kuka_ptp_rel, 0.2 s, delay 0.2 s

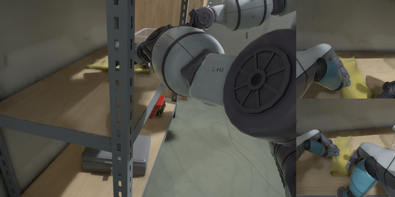R joints 13 44 -8 109 49 -31 38, 540 -304 473, 8 59 -80, 97 -23 -6, 36, tips 21 19 153, 21 97 155, 9 55 93. L joints 54 9 -63 87 -29 -41 102, 657 -252 473, 27 -59 -76, -96 -14 -24, 0, tips 21 -48 154, 26 -63 155, 9 -55 81. Torso joints 298. Camera 359 517 757, 22 -86 -45, -96 -27 4

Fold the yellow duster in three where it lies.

R: PTP_REL {A1 -0.71, A2 0.63, A3 0.26, A4 0.01, A5 0.72, A6 0.69, A7 -0.31}
R: GRIP(34.7)
L: GRIP(0.5)
